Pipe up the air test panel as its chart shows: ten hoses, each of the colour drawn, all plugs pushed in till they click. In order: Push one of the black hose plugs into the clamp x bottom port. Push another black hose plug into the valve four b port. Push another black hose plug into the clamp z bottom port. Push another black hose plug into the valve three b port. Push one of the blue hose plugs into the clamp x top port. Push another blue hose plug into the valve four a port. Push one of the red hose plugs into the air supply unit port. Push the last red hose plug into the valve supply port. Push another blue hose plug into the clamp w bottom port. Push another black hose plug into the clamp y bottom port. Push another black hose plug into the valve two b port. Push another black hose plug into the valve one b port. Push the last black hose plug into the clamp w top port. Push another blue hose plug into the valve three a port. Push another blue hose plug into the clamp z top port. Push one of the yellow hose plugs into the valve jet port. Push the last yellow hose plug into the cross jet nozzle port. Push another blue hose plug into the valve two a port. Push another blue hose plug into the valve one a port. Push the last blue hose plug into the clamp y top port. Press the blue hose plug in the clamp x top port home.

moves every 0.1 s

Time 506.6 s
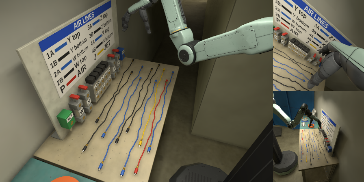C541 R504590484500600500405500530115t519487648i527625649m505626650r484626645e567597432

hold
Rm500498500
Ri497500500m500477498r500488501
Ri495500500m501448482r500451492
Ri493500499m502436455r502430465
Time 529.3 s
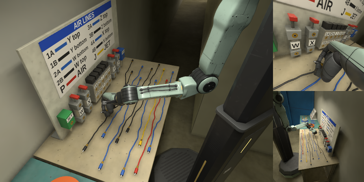C541 R461676412464593492464495593000t522542628i525567631m508554576r486551567e580619411

R503499500501517499500
R503499500501517499500
R503499501501517498500
R503498501501517498500
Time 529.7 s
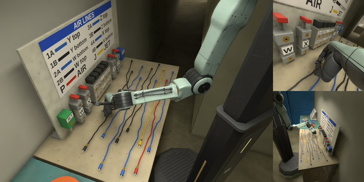C541 R462675413464593503490493599000t522542628i525567631m508554576r486551567e573618408

R502498501501517498500
R501498501501517498500
R500499501500516498500
R497503502500516499500
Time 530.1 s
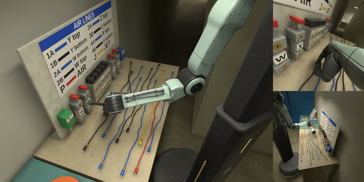C541 R463674414467594512515492599000t522542628i525567631m508554576r486551567e563616404

R490509504501516499500t503522488i505479486
R485513505501513498500
R483513505500507498500t503523487i505478485
R486510504
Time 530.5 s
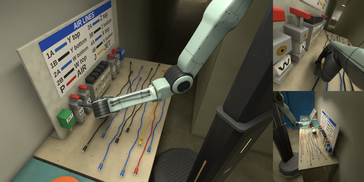C541 R456680416472594518530491595000t522542629i525567631m508554576r486551567e549610400

R494505503
hold
Rt503522488i505479486
Rt503518491i504483489m500500499r500501499
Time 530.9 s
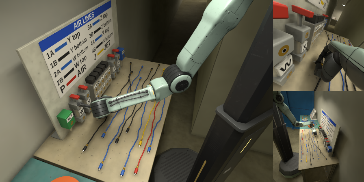C541 R456681417472594518530491595000t522542629i525567631m508554576r486552567e547609400

Rt502513493i503486492m500500498
R499500500t501511495i502489494m500500499
hold
Rm500500501r500500501
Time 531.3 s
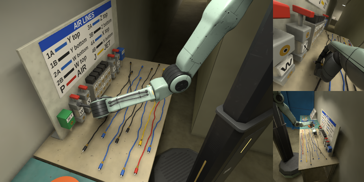C541 R455681417472594518530491595000t522541629i525567631m508555574r486552566e546609400

hold
hold
R492499503500504501500
R484498507500507502500
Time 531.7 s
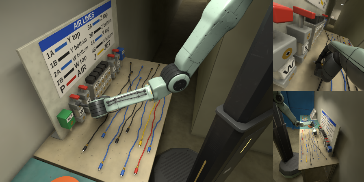C541 R453680418471594519534491594000t522541629i525567631m508555575r486552567e544608400

R482497508500507501500t502512494i502488493
R484498507500506500500t503515492i503486491r500499500
R487498505t503512494i503488493
R491499503t502512494
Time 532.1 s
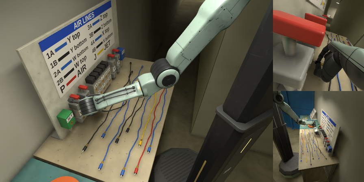C541 R446680421472594521540491591000t523541629i527567631m508555575r486552567e533602399

R493499503i501488493
R493499502t501511494i499489493
R494499502t502513494i500488493
Rt504515493i503486492
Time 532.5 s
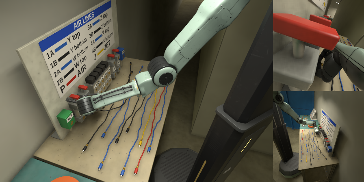C541 R444680421472594521540491591000t521541629i525566631m508555575r486552567e530599399

R498499501t504517491i503484490
Rt505519489i504482488
Rt505523487i504479485
R495499501500503500500t505524486
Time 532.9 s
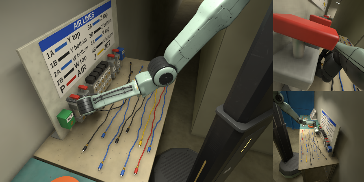C541 R444680421472594521540491591000t521541629i525566631m508555575r486552567e530599399

R492499502500505500500
R490499503500506500500i504478485
R489499504500506500500
hold
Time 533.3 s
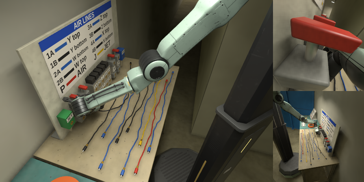C541 R443680421475594524548490587000t519542628i525567632m508555575r486552567e520591397

R494498503499501500500t505523487
hold
hold
hold
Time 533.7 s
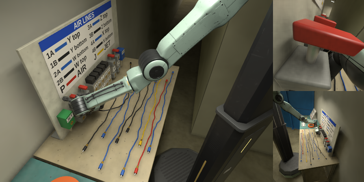C541 R442680422475594523548491587000t519542629i525567632m508555575r486552567e520591397

R497499501t505518491i503483489
R499499500t502506498i501493497
R500499500t500499500i499500500
Ri500501500
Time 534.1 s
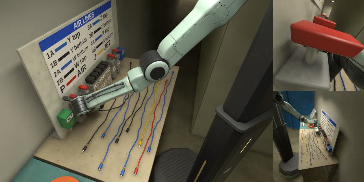C541 R443680422475594523548491587001t518541629i524567632m508555575r486552567e521592397

Rt500499500
R499500500t500499500i500501500
Rt501497500i500503500
Rt502493500i499509499m500499504r500499504
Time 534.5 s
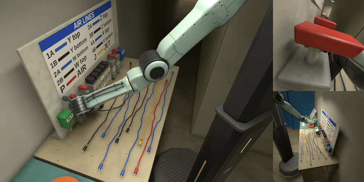C541 R442680422475594523548491587005t519539629i525570632m508554575r486551567e521592397

Rt502493500i498511498m500499507r500499506
Rt502497500i499506499m500500507r500499506
Rt503499500m500500507r500499507
R502494500t503500500i500498500m500500506r500499506
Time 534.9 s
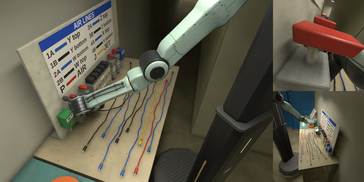C541 R443679422475594523548491587012t521535629i523578631m508553584r487550576e521592397

R504486501m500499506r500499505
R507484505500498500500t502500500
R511487512500496500500t500501500r500499501
R514490517500495500500
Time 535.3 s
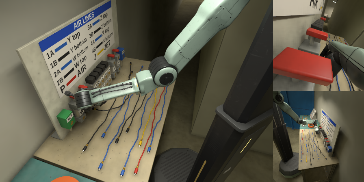C541 R446673425474594522544492589011t523535629i523577631m508553589r487549579e531601400

R514491518500494501500t499501500
R515494525500492501500
R518498534500488501500
R521500541500486501500
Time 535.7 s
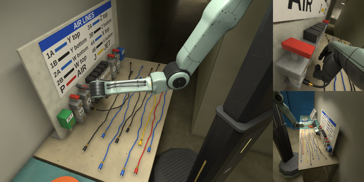C541 R453671437470594516530493595010t522535629i523577631m508553589r487548579e547610407

R522501544500486502500
R522501546500486502500
R521501547500486502500
R521501546500486502500
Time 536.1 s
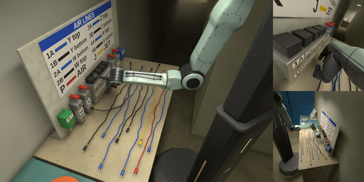C541 R462671457465593508509495599010t522535629i523577631m508553589r487548579e567617414

R523501545500486501500
R524503545500486501500
R523505545500488502500
R522506544500491502500
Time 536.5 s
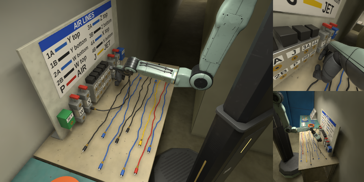C541 R471672474463593500490496599010t522535629i523577631m508553589r487548579e579619416

R521506544500493501500
R522506544499496501500
R522504544
R522503545500502501500
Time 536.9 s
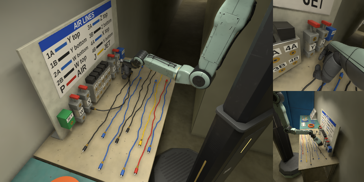C541 R481674496462592496483498599010t522535629i523577631m508553589r487548579e581619418

R523504546499503501500
R523504547499504501500
R523503547500504500500
R523503546500504500500
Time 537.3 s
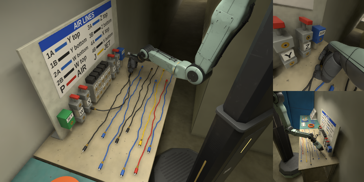C541 R491676517461592496488499599010t522535629i523577631m508553589r487548579e578618425

R523502544499504500500
R523501544499505501500
R523501545500504501500
R520502540500503500500
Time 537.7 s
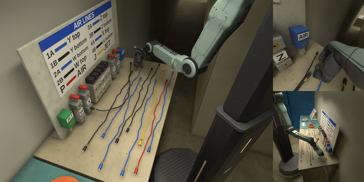C541 R500677537459591496494501600010t522535629i523577631m508553589r487548579e575616435

R516502532500503500500
R511501520500503500500
R505500507
R501500500
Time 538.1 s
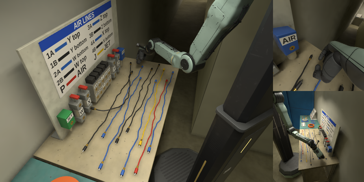C541 R504677544458591497496502600010t522535629i523577631m508553589r487548579e574614441

hold
hold
hold
hold
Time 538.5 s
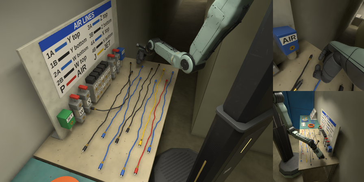C541 R504677544459591497497501600010t522535629i523577631m508553589r487548579e574614441

hold
R490504502t500501500i500498500
R480508505t500504500i501495500
R476508507
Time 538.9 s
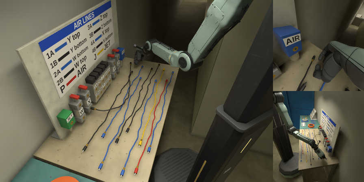C541 R499680545459591497496502600007t522537629i524574631m508553589r487548579e571613444

R476509506t500504500i501495500
R476509505i500495500
R479510506501500499500i500496500
R485515504t500502500
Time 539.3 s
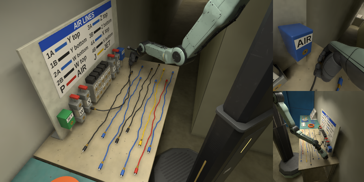C541 R489684548460591497496501600001t522541629i524569631m508553589r487548579e564609451

R492520503t500504500
R504517501t500504500
R515510500t500502498i500496498
R523505499t500501500i500499500
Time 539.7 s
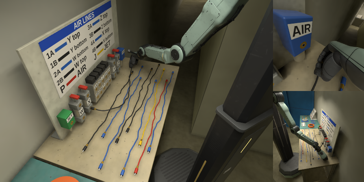C541 R491690548460591498496501600000t523544628i525567630m508553589r487548579e562607453

R527504499t500502499i500499499
R527503499t500505498i500497498m500500497r500501497
R527502498t500501500i500501500m500500501r500500501
R525502498t499501501i499502502r500500501
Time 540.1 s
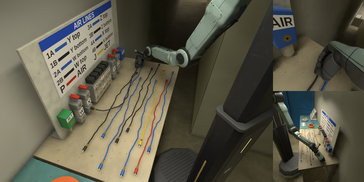C541 R503690548460592498496501600000t523546628i525566629m508552589r487548579e569611449

R521502499
R512502499
Rt499499501i500501501m499500501
hold
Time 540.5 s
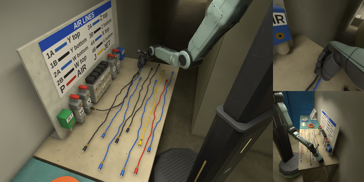C541 R507690548460591498496500600000t523546629i525568631m508552590r487548580e572612447

Ri500501500
Rt499499500
hold
R501498499t498496500i499503500
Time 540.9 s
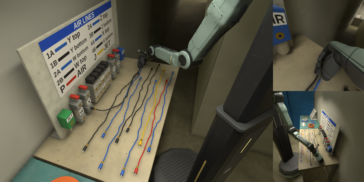C541 R507690548460592498496501600000t522546629i525568631m507552590r487548580e572612447

R501487498499501500500t499491500i499507500m500500499
R501478497500504501500t499487500i498510499
R501477494500510501500t501493500i499506500
R503482491499515501500
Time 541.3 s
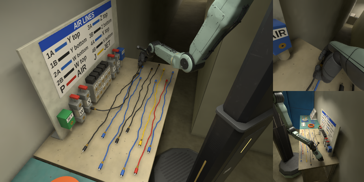C541 R507681546459591502507501600011t522534629i523577631m507552590r487548580e573614442

R505488491499517500500t501501500
R505492491500518500500
R505495490500518500500
R505496490500517500500
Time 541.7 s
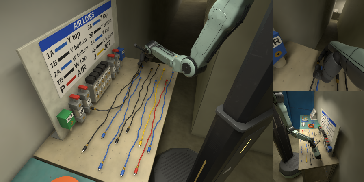C541 R510678542460591513534502594010t522535629i523577631m507552589r487548580e574616436

R505495490500517501500
R504495490500518501500
R504496490500518500500
R504497491500518500500
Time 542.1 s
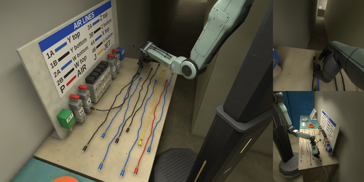C541 R512676539464590524558502581010t522535629i523577631m507552589r487548580e573616433

R504496490500518500500
R504495489500517500500
R505495490500517500500
R505496490500518500500
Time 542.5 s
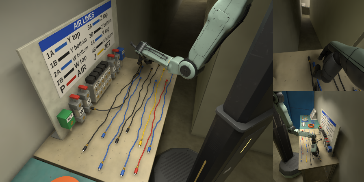C541 R515674535471590533578502563010t522535629i523577631m507552589r487548580e571616432

R503496490500518500500
R503496490499517500500
R504496490499517500500
R504496492500516500500
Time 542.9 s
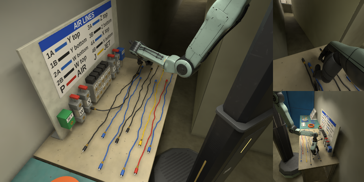C541 R517672531480589540591503540010t522535629i523577631m507552589r487548580e566615434

R503497493500514500500
R502498495499510500500
R501499498
hold
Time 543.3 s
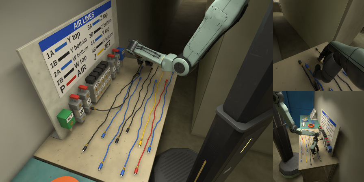C541 R518671529484590542596503529010t522535629i523577631m507552589r487548580e563613436

hold
R500500500500500500500
R500502500
R500507500e500507500
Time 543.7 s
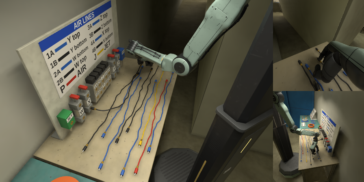C541 R518672529484590542596503529010t522535629i523577631m507552589r487548580e563613436

R500514500e500515500
R500517500e500519500
R500514500e500516500
R500507500e500508500
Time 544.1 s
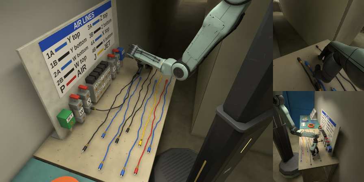C541 R518678529485590542596503529010t522535629i523577631m507552589r487548580e563620436

hold
hold
hold
hold
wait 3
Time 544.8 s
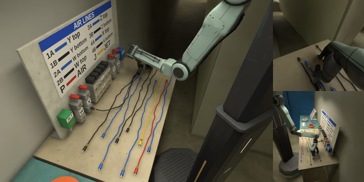C541 R518678529485590542596503529010t522535629i523577631m507552589r487548580e563621436

R497502510500502501500
R495504522499505502500
R493506533499507502500
R492508538499507503500
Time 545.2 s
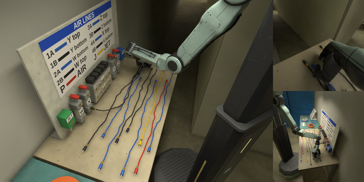C541 R515681540486590542597506522010t522535629i523577631m507552589r487548580e557616444

R492509534499506503500
R493509527500505503500
R494509522500505502500
R496510514
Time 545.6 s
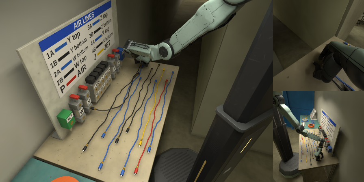C541 R512685552486589543599509514010t522535629i523577631m507552589r487548580e547605459

R498512507500501501500
R500512501
R500509499
R500505499
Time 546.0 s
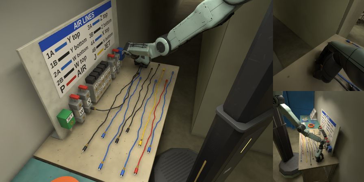C541 R512689553485589543599510514010t522535629i523577631m507552589r487548579e543601463

hold
hold
hold
Rr500500502
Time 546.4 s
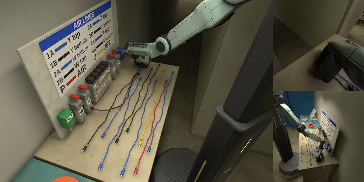C541 R512689553485589543599510514010t522535629i523577631m507552589r487548579e543601463

Rt500503500i500497500r500500501
Rt500504500i501495500
Rt500504500
Rt500503500i501495500
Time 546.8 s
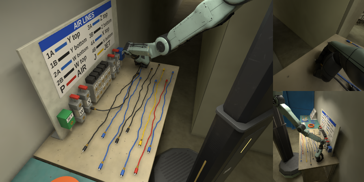C541 R512690553485589542599510514004t522539629i524573631m507552589r487548579e543601463

Ri500495500
Rt500499499i500497499
Rt501508495i502491494m500500497r500500499
Rt502517490i503484489m501500496r500500497
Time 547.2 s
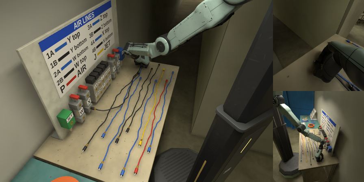C541 R512690553485589542599510514000t523541627i526568629m508552588r487548578e543601463

Rt503520489i504483489m501500496r500500497
Rt502519490i500484490m500500496r500500497
Rt503522489i498482490m500500496r500500497
Ri503481489m500500496r500500497
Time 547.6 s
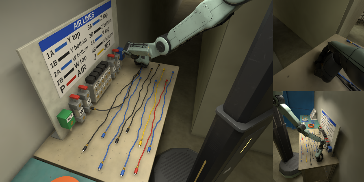C541 R512690553485589543599510514000t522542627i525568630m508552582r487549574e543601463

Rt504521489m500500496r500501497
Rm500500496r500501497
hold
R500494499i504480487m500501497r500501497
